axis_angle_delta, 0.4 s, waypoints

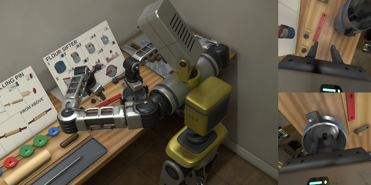R 353 17 95, 0 0 -100, 96 -29 0, 32. L 451 151 136, 0 -34 -94, -100 0 0, 42. Base. Camera -673 900 1475, 53 -47 -71, -71 -71 -6

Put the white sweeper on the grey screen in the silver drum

right position: -0.4 -2.5 4.8; rotation: 0.90 -0.23 0.38 2.9; gripper: 3.6
left position: 0.0 0.0 0.0
base: 0.0 0.0 0.0
